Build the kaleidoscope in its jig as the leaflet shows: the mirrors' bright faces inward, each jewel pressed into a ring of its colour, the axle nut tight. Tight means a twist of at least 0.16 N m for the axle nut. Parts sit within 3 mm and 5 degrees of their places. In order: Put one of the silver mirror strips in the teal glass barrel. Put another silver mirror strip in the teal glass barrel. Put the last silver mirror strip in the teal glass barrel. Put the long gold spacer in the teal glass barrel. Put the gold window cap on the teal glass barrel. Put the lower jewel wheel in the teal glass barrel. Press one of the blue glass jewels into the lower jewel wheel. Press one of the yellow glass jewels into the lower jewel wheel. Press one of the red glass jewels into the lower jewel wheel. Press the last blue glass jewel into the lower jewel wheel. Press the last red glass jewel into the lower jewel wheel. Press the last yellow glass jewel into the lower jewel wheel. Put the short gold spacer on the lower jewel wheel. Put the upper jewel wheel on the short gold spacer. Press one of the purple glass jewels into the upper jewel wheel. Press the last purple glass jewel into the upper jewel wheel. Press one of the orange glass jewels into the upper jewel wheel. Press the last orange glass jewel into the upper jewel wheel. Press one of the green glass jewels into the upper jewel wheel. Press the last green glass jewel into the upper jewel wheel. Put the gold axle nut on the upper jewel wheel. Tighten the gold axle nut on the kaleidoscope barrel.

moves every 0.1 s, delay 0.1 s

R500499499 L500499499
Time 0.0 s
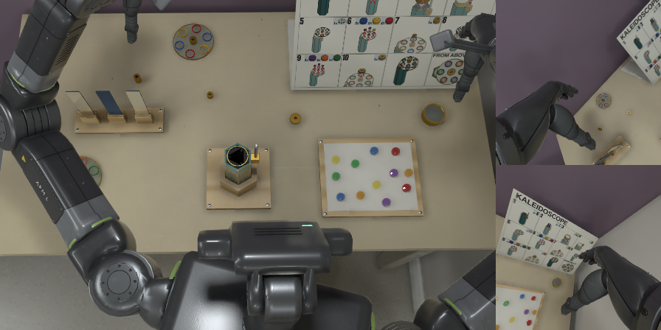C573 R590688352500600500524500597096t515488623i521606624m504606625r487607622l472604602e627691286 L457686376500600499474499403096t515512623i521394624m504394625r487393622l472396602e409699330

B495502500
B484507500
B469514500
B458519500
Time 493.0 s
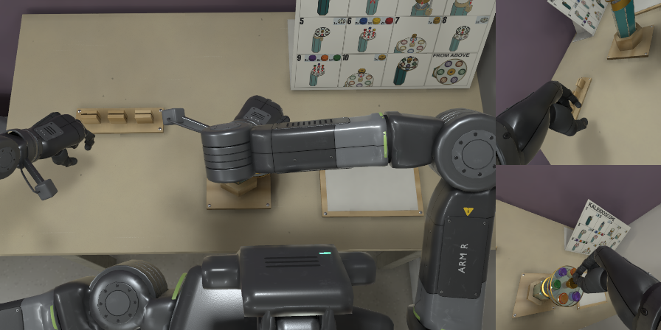C573 R505712329501600501539499592000t513546623i517550625m506545563r490543556l478542551e575653302 L418741330499600499434499425013t515473625i515433625m507456574r490460566l479461560e381703240

R503498498500482501500
R503499498500482500500
R503500498500481500500
R503499499500481500500
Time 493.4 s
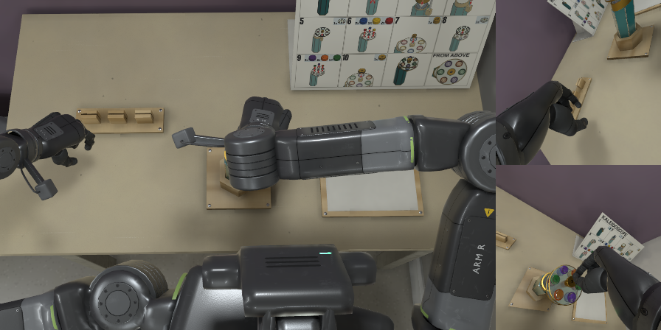C573 R505711328500600501516499599000t512546622i517550625m506545563r490543556l478542551e581655302 L418741330499600499434499425013t515473625i515433625m507456574r490460566l479461560e381703240

R503499499500482500500
R502499499500482501500
R502500498500482501500
R503500498500482500500
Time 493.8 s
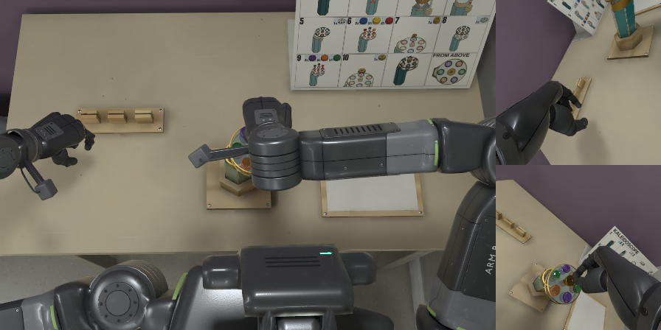C573 R505711328500600501489499599000t512546622i517550625m506545563r490543556l478542551e589658301 L418741330499600499434499425013t515473625i515433625m507456574r490460566l479461560e381703240

R503499499500484500500
R502499499500487500500
R502499499500490500500
R501500499500493501500
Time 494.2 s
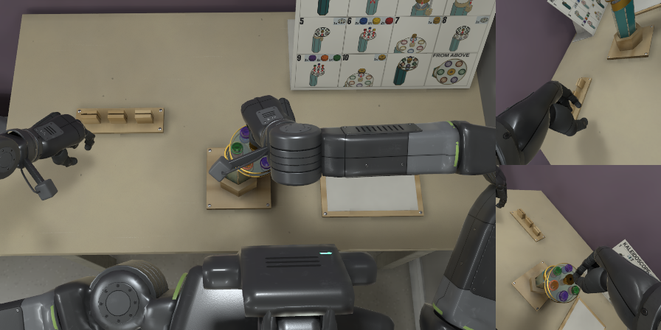C573 R506711327500600501465499594000t512546622i517550625m506545563r490543556l478542551e596662301 L418741330499600499434499425013t515473625i515433625m507456574r490460566l479461560e381703240

hold
R501500500500499500500
hold
hold
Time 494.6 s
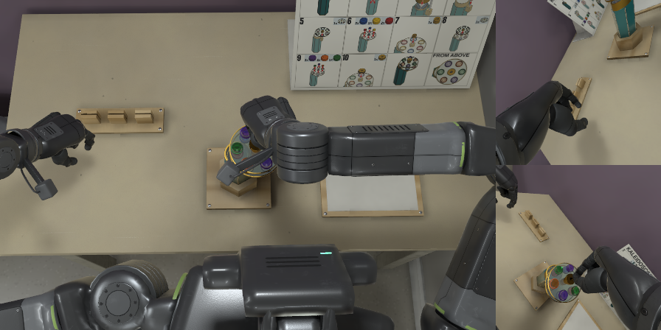C573 R506711327500600501460499592000t512546622i517550625m506545563r490543556l478542551e597663301 L418741330499600499434499425013t515473625i515433625m507456574r490460566l479461560e381703240

Rt505518492i503484493
Rt504508497i502493497m500497505
Rt502485504i499517504m499499527r500499502l500500501
Rt499460505i504541503m499524554r500500503
Rt498448502i504544501m500559555r500498507l501498505
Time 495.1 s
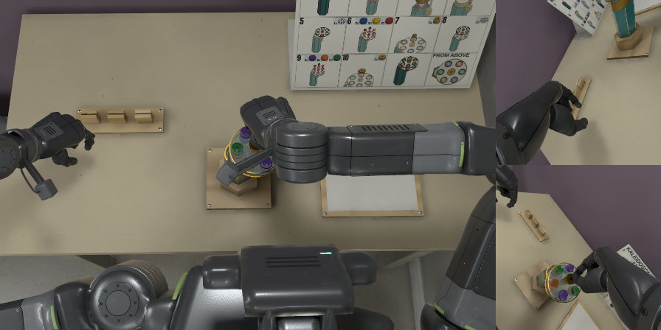C573 R506711327500600501460499592000t514545623i518554626m506541571r490543556l478542551e597663301 L418741330499600499434499425013t515473625i515433625m507456574r490460566l479461560e381703240

Rt502458497i505537496m501563534r500499504l501498506
Rt503475495i504518496r500499503l500499504
Ri503510497r500500502l500500502
Rt500495499l500500502
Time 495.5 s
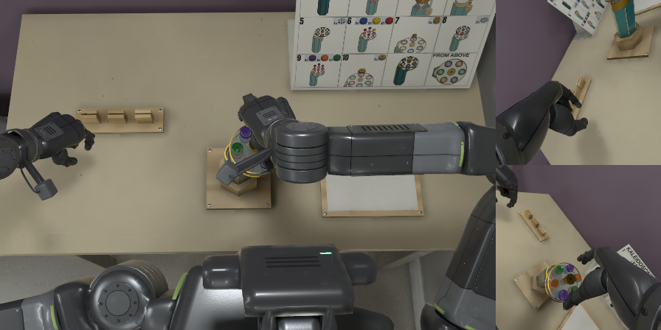C573 R506711327500600501460499592093t515493624i522600626m506602626r490541562l479540557e597663301 L418741330499600499434499425013t515473625i515433625m507456574r490460566l479461560e381703240

Rt499505501i501500500m500496500r500499504l500499503
R501501500t500512501i500492500m500490500
R501502500t500515501i500490500m500488500
R501502500t500511500i500492499m500488500
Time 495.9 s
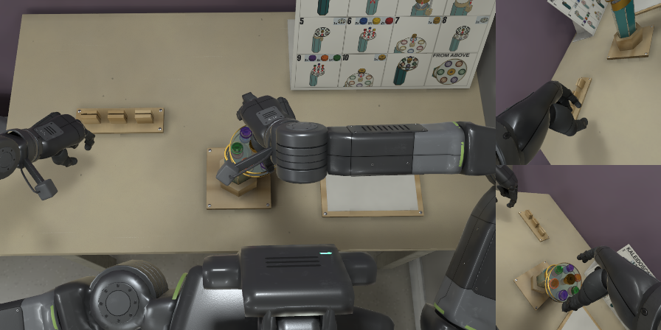C573 R506711327500600501460499592091t515495625i524599626m506601625r490540566l478539559e597663301 L418741330499600499434499425013t515473625i515433625m507456574r490460566l479461560e381703240

R500502500t500510500i500492499m500488500
R500502500t500512500i500489500m500488500
R500503500t500512500i500488500m500488500
R501503500t500511500i500488500m500488500
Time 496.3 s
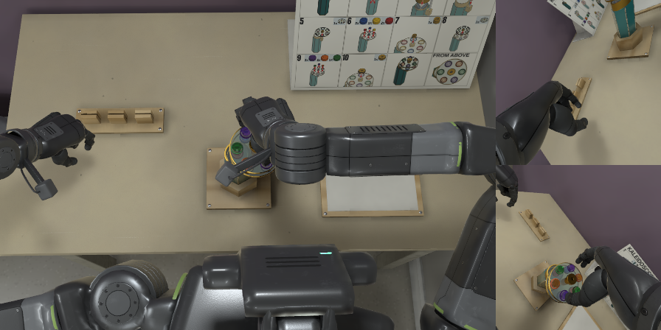C573 R505713327500600501460499592058t515511625i523584625m506584625r490540566l478539560e597663301 L418741330499600499434499425013t515473625i515433625m507456574r490460566l479461560e381703240

R501503500t500499500i500499500m500499500
R501504500t500506499i500496500m500496499r500500499l501500499
R501506500t500501500i500497500m500497500r500500499l501500500
R501508500t500504500i500495500r500499500
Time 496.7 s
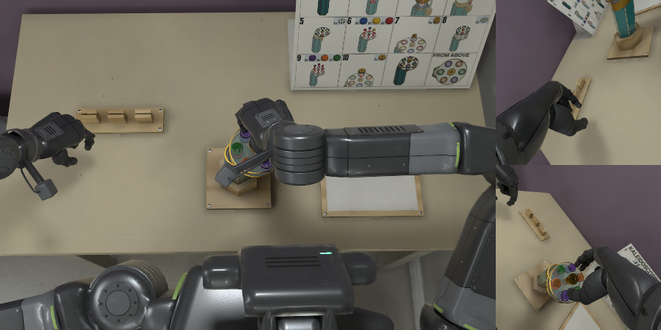C573 R505714327500600501460499592047t515516625i524579626m506578625r490540566l478539560e596664302 L418741330499600499434499425013t515473625i515433625m507456574r490460566l479461560e381703240

R501507500i500498500m500499500r500500501
R501505500t501512498i500494499m500495499r500500499l500501499
R501503500t500501500i500499500m501500500r500501500l500501500
Rm500499500
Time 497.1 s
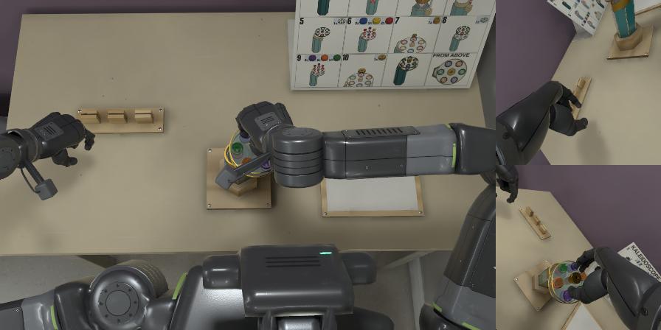C573 R505717327500600501460499592036t515522624i523573625m506573625r490540566l479539560e596666302 L418741330499600499434499425013t515473625i515433625m507456574r490460566l479461560e381703240

Ri500501501r500500501l500500501
Rt500498500
hold
Rt500505500i500495499m500497500
R502499500i500493499m500496500
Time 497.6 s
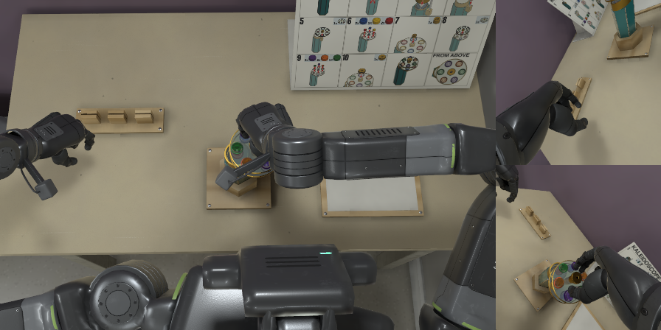C573 R505718327500600501460499592036t515521624i523572626m506572625r490540566l479539560e596666302 L418741330499600499434499425013t515473625i515433625m507456574r490460566l479461560e381703240

Rt500505500m500496500
R502499500t500505500i500496500m500496500
Rt500504500i500496500m500496500
Rt500504500i500496500m500496500
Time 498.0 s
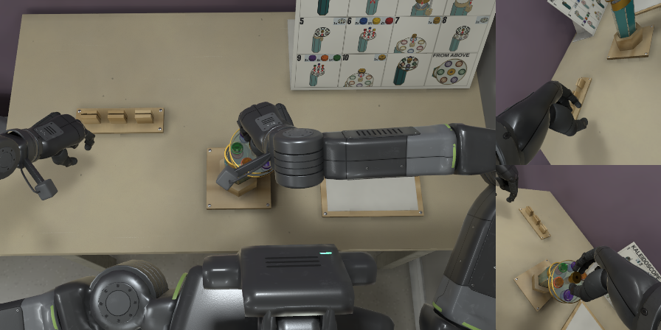C573 R506718327500600501460499592025t515527624i523565625m506568625r490540566l479539560e597666302 L418741330499600499434499425013t515473625i515433625m507456574r490460566l479461560e381703240

Rt500504500i500495500m500496500
Rt500499500i500501500m500496500
Rt500503499i500499500m500499500
Rt501510497i499496498m500497498r500500498l500500498
Rt501516496i499493498m500495498r500500497
R501500500t501513496l501500497
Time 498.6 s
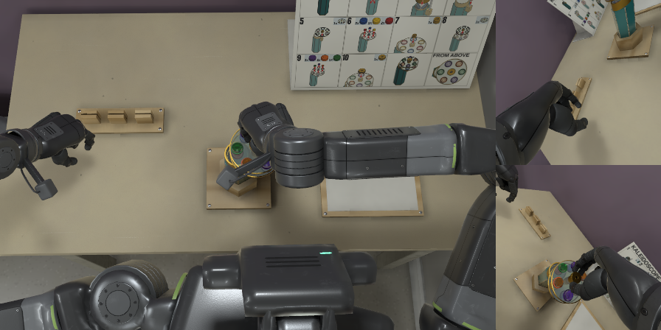C573 R506718327500600501460499592018t515530624i524563625m506564625r490540565l479540559e597666302 L418741330499600499434499425013t515473625i515433625m507456574r490460566l479461560e381703240

Rm500494498r500500497
Rr500500497l501500497
Ri499493498
Rr500500497l500500498
R502500501r500500497l500500498
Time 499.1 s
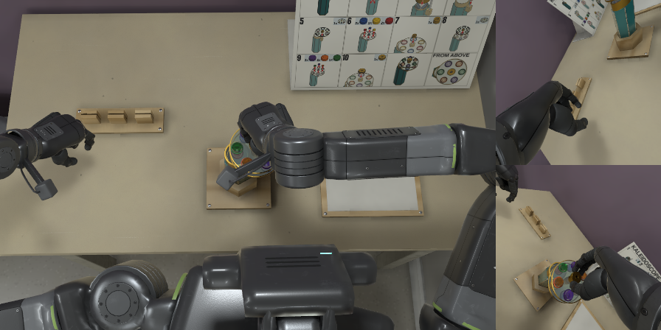C573 R506718327500600501460499592017t515531624i524563625m506564625r490540561l479540555e597666302 L418741330499600499434499425013t515473625i515433625m507456574r490460566l479461560e381703240

hold
Rr500501497l500501498
hold
hold
R501500500500502500500r499501499l500501499
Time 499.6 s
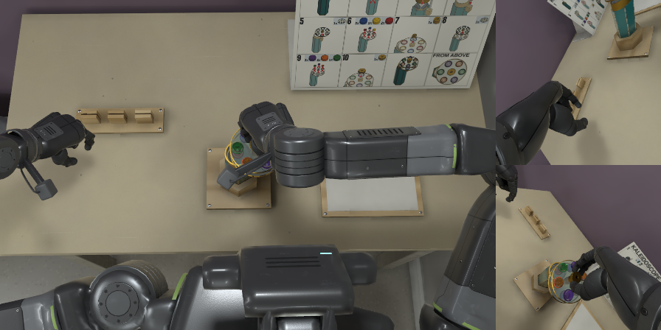C573 R506718327500600501460499592017t515531624i524562625m506564625r490541557l479541552e597666302 L418741330499600499434499425013t515473625i515433625m507456574r490460566l479461560e381703240

R501500500500504500500
R501500500500506500500
R501500500500507500500t502512497r500501499l500501499
R501500500500507500500
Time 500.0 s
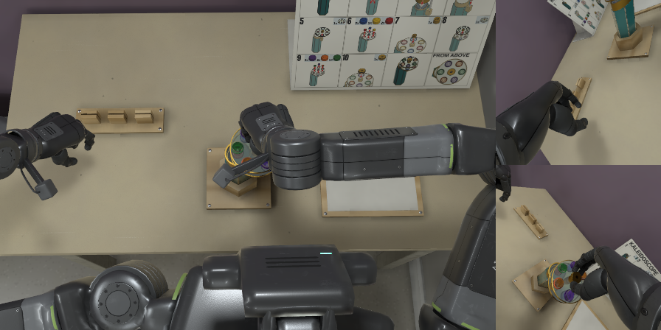C573 R506718327500600501466499594017t514531624i524562625m506564625r490542557l478541552e596665302 L418741330499600499434499425013t515473625i515433625m507456574r490460566l479461560e381703240

R501499500500506500500t503513497r500502499
R501499500500506500500t504515496m500493497
R501500501500507500500t504517495i498493498m500492497r500501500
R502500501500507500500t505518494
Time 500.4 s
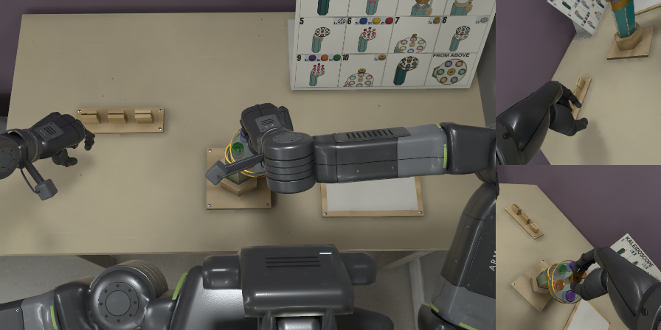C573 R506718327500600501475499597017t514531624i524562625m506564625r490543556l478542551e593664303 L418741330499600499434499425013t515473625i515433625m507456574r490460566l479461560e381703240

R501500500500507500500m499491496
R501500500500507500500i499493498
R501499500500506500500
R502499500499504500500
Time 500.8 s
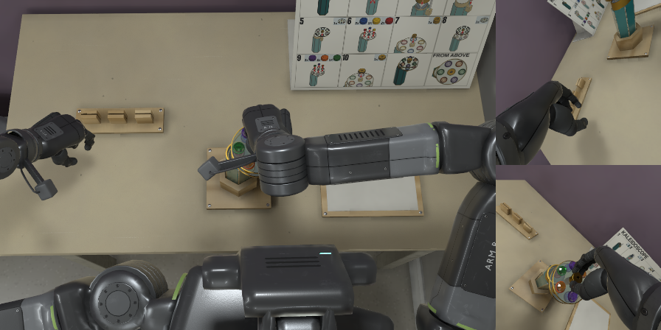C573 R506718327500600501484499599016t516531624i523560625m506564625r490543556l478542551e591663303 L418741330499600499434499425013t515473625i515433625m507456574r490460566l479461560e381703240

hold
R501500501500501501500
hold
R501499500
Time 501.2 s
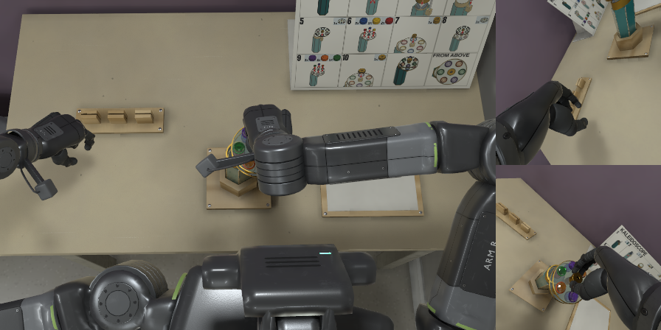C573 R506718327500600501487499599016t516531624i524560625m506564625r490543556l478542551e590662303 L418741330499600499434499425013t515473625i515433625m507456574r490460566l479461560e381703240

Rt502517494
R501499500500502500500
R501499500500504500500
R502500500500506500500
R502500501500506500500
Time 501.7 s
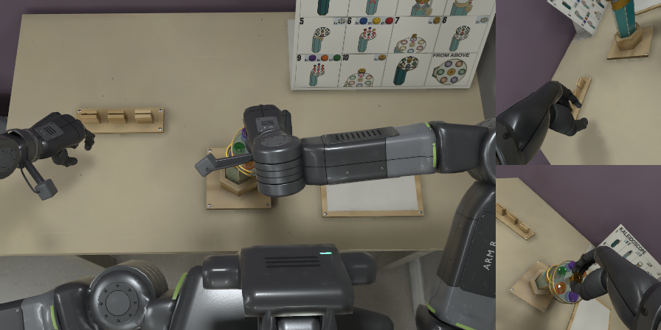C573 R506718327500600501490499599016t515532624i524560625m506565625r490543556l478542551e589662303 L418741330499600499434499425013t515473625i515433625m507456574r490460566l479461560e381703240

R502499501500506500500
R502499500500506500500
R502500500500506500500
R502500500500506500500
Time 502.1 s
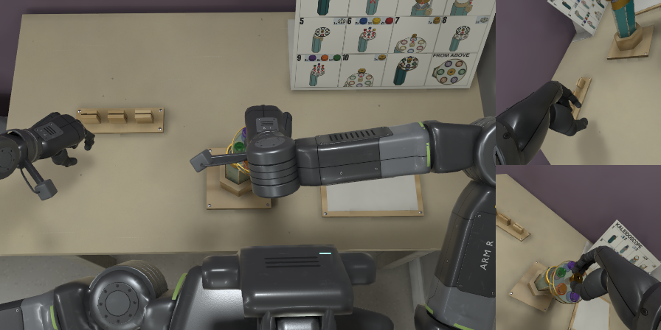C573 R506718327500600501498499600016t514532624i524560625m506565625r490543556l478542551e587661303 L418741330499600499434499425013t515473625i515433625m507456574r490460566l479461560e381703240

R502499500500506500500
R502499500500506500500
R502499501499505500500t505516495i499496498m500488495
hold
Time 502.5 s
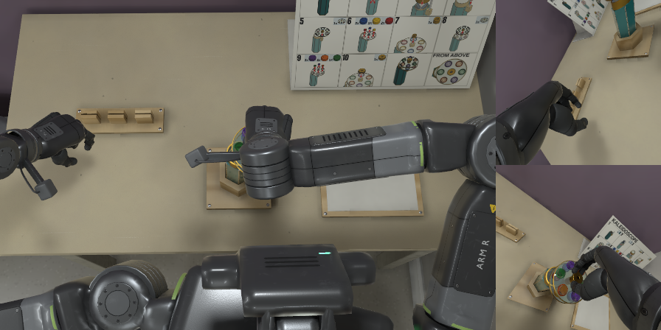C573 R506718327500600501506499600016t513532624i524560625m506566625r490543556l478542551e585660304 L418742330499600499434499425013t515473625i515433625m507456574r490460566l479461560e381703240

R502499500500501500500
hold
hold
R502499500500502500500
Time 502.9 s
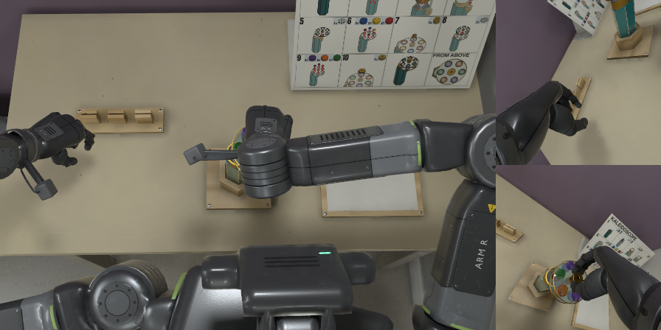C573 R506718328500600501508499600016t514531624i524560624m507566625r490543556l478542551e585660304 L418741330499600499434499425013t515473625i515433625m507456574r490460566l479461560e381703240

R502499500500504500500
R502499500500506500500
R502499500500506500500
R503499500500506500500
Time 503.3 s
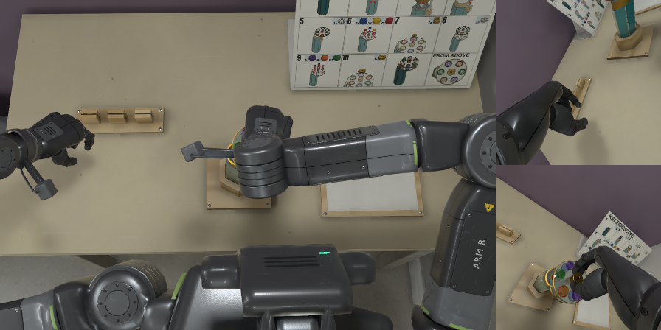C573 R506718328500600501514499599014t517533623i524559624m507566625r490543556l478542551e583660304 L418742330499600499434499425013t515473625i515433625m507456574r490460566l479461560e381703240

R504499499500506500500
R503499499500507500500
R503499499500507500500
R503499499500506499500
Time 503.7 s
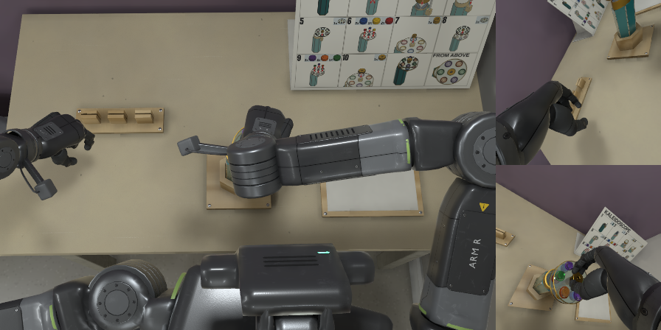C573 R506718328500600501522499598014t518533623i524559624m507566625r490543556l478542551e581659304 L418742330499600499434499425013t515473625i515433625m507456574r490460566l479461560e381703240

R503499499500506499500
Rt500514496i499496500m499487495
R503499499499502500500
hold
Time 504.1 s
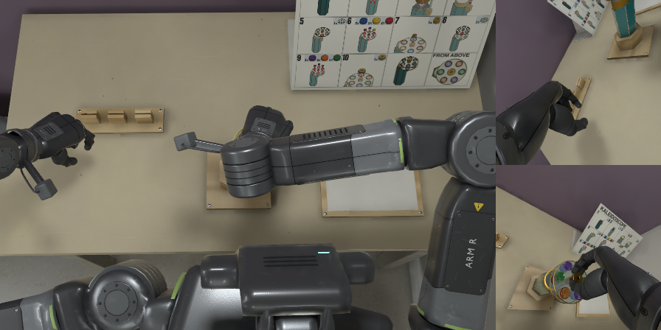C573 R506718328500600501528499596015t517533624i524560625m507565625r490543556l478542551e579659304 L418742330499600499434499425013t515473625i515433625m507456574r490460566l479461560e381703240

hold
R501499500500500500500
hold
Rt500515495m499488495
hold
hold
R501499500
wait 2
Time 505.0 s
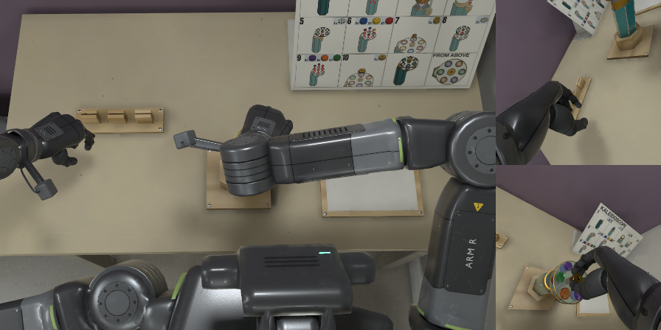C573 R506718328500600500528500596015t516532624i524559625m506565625r490543556l478542551e579659304 L418741330499600499434499425013t515473625i515433625m507456574r490460566l479461560e381703240

hold
hold
Rt499515495i499498499
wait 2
Rt500511496i500498499m500491496
R503500499t500503499i500499500m500497499
Rt500499500i500501500m500501500
R503500498t500499500m500501500
Rt500498500i500502500m500502500
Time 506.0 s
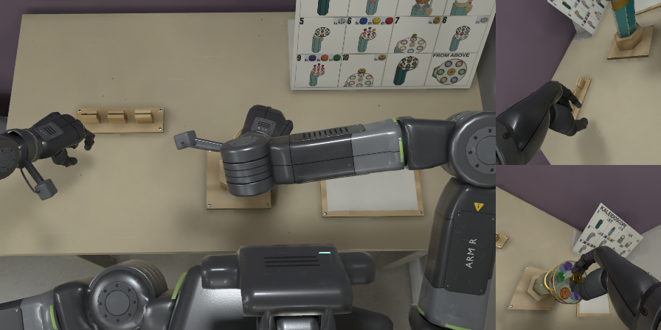C573 R506718328500600501528499596018t516531624i524560625m506566625r490543556l478542551e579659304 L418742330499600499434499425013t515473625i515433625m507456574r490460566l479461560e381703240

R502500499t500498500i500502500m500502500
Rt500494500i500507500m500505500r500499502l500499501
Rt499495500i499508500r500498503l500499502
Rt499496500i500508500m500502500r500498507l501498506
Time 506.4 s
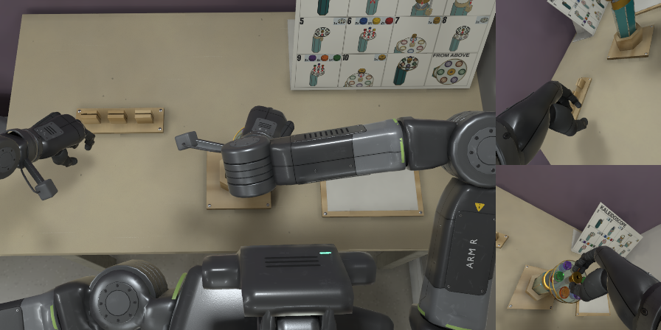C573 R507718328500600500528499596026t516527624i524566625m506570625r490543557l478542551e579659304 L418741330498600499434498425013t515473625i515433625m507456574r490460566l479461560e381703240

Rt499498500i500503500m500499500r500500505l500499503
Rm500498500r500499503l501498505
Ri500499500r500500502
Ri500499500r500500502
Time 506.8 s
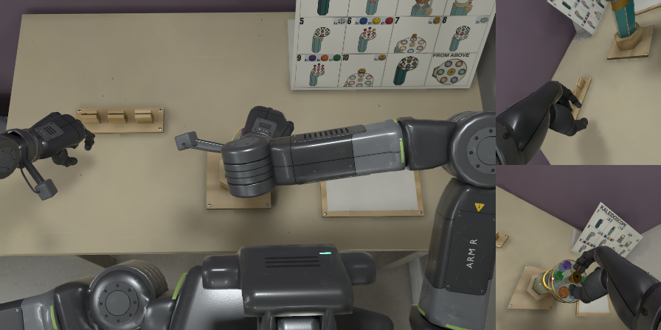C573 R507718327500600500528500596031t515524624i524571625m506570625r490541562l479539557e579659304 L418741330499600499434499425013t515473625i515433625m507456574r490460566l479461560e381703240

Rr500500502l500500502
Rr500500502
hold
Rr500499501
Rt500502500i500497500m500497500r500499501
Rt500504500i500496500m500495500
